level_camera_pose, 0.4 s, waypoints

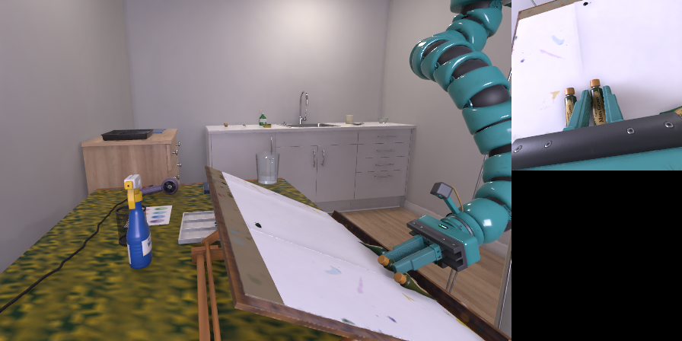R 243 276 483, -92 34 -19, -21 0 98, 21. Camera 388, 0 22 98, 100 1 0
R561569371408534481479500598021

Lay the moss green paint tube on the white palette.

R560559370405524480480500598018
